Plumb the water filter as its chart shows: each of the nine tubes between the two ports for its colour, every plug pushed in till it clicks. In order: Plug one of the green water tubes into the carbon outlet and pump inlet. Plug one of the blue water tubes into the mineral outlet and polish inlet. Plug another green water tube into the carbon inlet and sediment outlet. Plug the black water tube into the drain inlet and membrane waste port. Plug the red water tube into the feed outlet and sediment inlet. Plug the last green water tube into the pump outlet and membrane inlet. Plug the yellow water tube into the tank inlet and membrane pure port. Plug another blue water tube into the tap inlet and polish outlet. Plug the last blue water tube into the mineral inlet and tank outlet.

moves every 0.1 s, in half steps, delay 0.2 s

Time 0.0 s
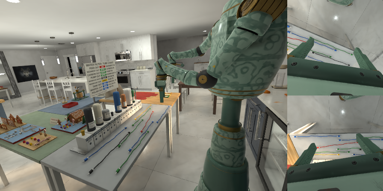C516 R563559551500600500478500402110e631497574 L525571461500600500479500402110e573531409

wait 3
L499502504503498502500
L498504509505496504500
R501498498 L499504512505496504500
R501498498 L496504515508496506500
L494506518510494507500
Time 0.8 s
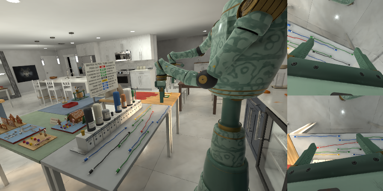C516 R563559552500600500478500402110e631497574 L525571462499600502481501402110e573531408

L493506522511494508500
L490506527514494511500
L487506530516494515500
L486506532518496516500e494504481
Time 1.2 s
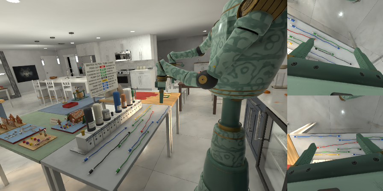C516 R563559551500600500478500402110e631497574 L524573466494600508484507401110e573532407

L484506535520496517500e492502477
L483504540523498520500e494504478
L482500541526500522500e497504478
L481496546529502524500e498504476
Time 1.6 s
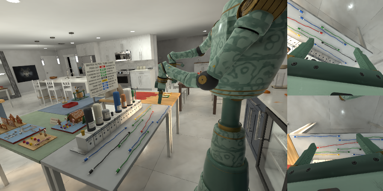C516 R563559551500600500478500402110e631497574 L520574474482596520487518402110e572532404

L482492547530506527500e496504475
L483484550532510531500e495504474
L478474549530514537500e492500474
L470460547527522548500
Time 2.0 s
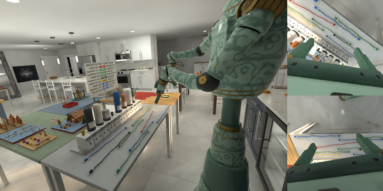C516 R563559551500600500478500402110e631497574 L516574484466586538481534408110e571533399

L462444544522530561500
L461426546515538576500
L470412547509546589500
L490408547503556597500
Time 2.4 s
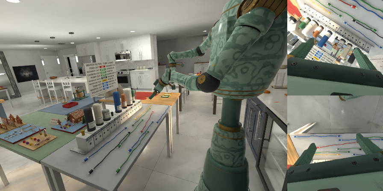C516 R563559551500600500478500402110e631497574 L509565494448561560454538420110e568532395

L519416544497562598500
L546432542491568598500
L565448536487572600500
L574458528483574602500
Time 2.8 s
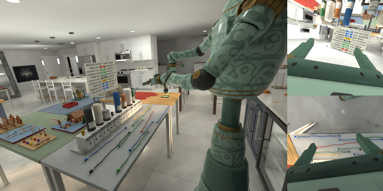C516 R563559551500600500478500402110e631497574 L507546505448523583415492449110e561528391

L573466519481574606500e458458499
L563476509480574607500e461456508
L550492497477574605500e460452513
L533506482473572602500e459448514
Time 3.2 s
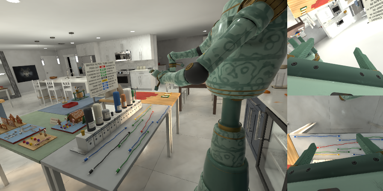C516 R563559551500600500478500402110e631497574 L523536512488509599433426499110e552520389

L515522466468568596500e462446514
L497532450463566590500e466444515
L485538439459566582500e468440519
L481542431455566574500e472440524
